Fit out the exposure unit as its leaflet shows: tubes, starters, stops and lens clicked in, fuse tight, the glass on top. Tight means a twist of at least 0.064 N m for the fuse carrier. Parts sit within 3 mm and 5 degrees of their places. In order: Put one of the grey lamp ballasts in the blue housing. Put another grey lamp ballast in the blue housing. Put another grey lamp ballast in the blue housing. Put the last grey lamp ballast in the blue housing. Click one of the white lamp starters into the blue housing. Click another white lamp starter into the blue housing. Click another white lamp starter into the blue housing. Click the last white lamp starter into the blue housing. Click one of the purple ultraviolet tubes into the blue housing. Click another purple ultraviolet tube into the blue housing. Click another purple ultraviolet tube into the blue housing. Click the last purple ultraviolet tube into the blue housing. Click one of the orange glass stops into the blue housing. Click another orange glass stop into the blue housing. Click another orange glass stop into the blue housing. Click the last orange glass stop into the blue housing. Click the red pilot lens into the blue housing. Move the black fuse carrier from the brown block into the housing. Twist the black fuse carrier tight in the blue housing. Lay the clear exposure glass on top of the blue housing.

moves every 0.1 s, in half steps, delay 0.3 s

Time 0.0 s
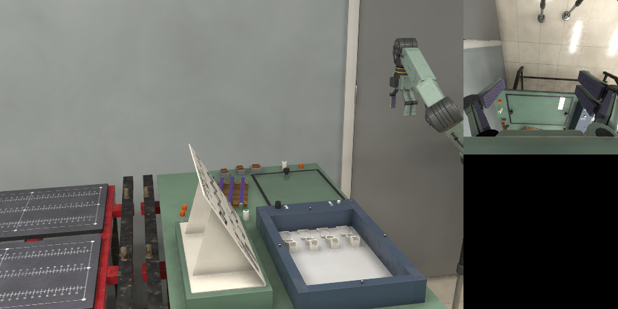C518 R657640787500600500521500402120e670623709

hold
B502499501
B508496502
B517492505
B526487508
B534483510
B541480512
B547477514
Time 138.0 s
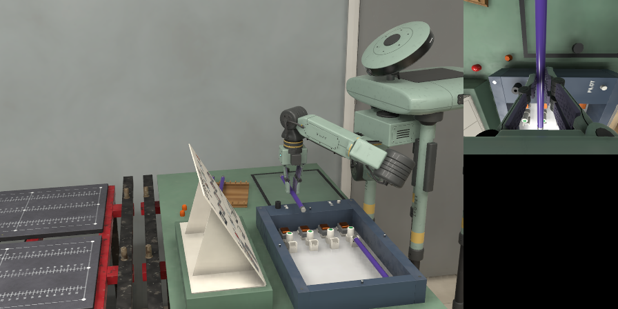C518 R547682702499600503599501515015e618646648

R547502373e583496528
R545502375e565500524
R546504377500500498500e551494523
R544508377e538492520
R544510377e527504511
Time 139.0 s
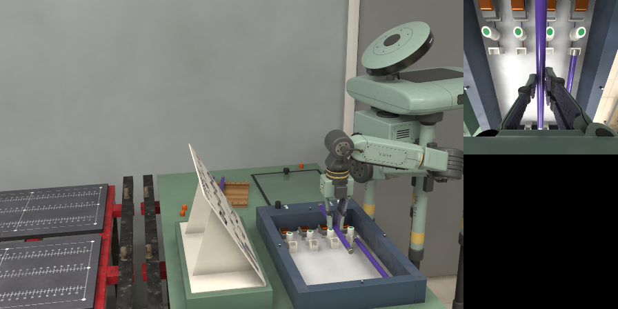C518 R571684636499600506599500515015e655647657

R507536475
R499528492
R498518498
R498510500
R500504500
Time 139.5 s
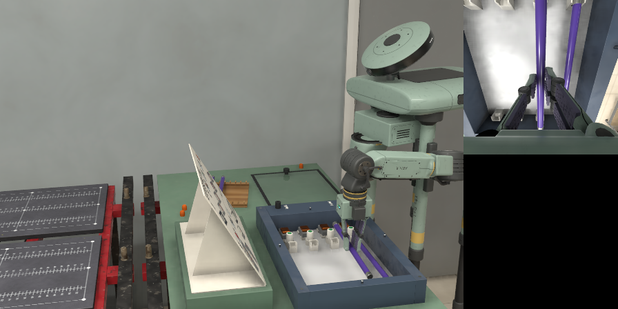C518 R578692618499600506599500515015e656649657

hold
hold
hold
R500506500
R500514500
R500518500
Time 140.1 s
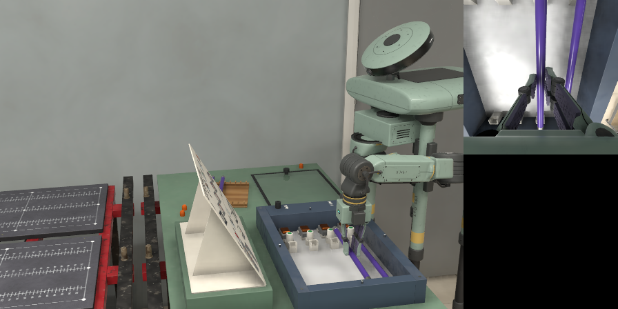C518 R578694618500600506599500515015e656650657

R500518498
R501512494
R501508490
R501508492496500500500
R501510494492500499500
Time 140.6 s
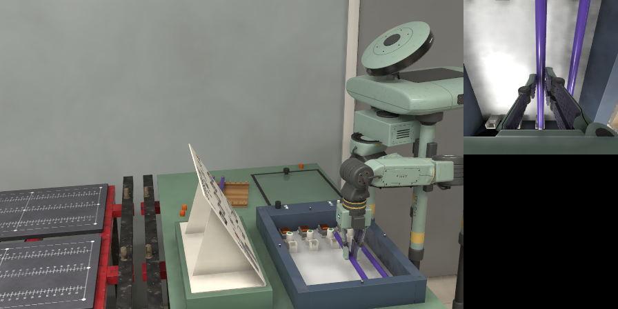C518 R578698617499600506599500515015e657652656

R502512496490500499500
R502510496492500499515
R502506496494500501505
hold
hold
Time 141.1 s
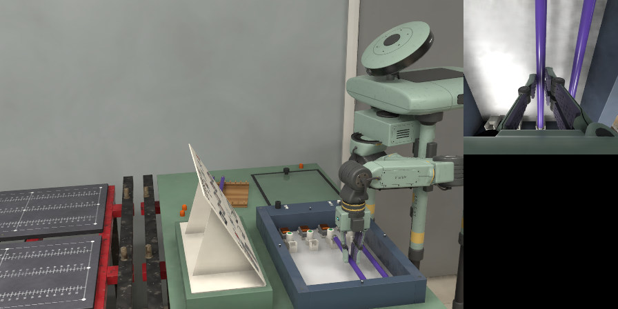C518 R578700617500600501599500515017e658652657

hold
R500504502
R500506504500500500480
hold
hold
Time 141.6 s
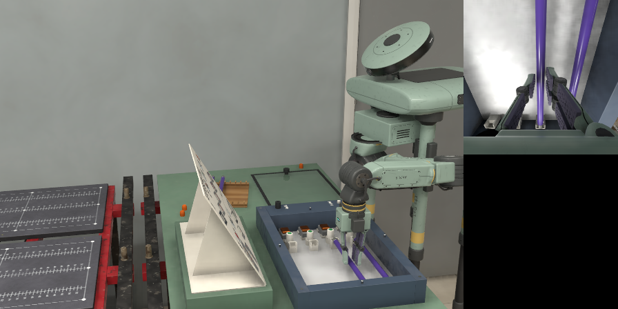C518 R578701617500600500599500515020e658652657

hold
R502502500
R502506500
R502508500
hold
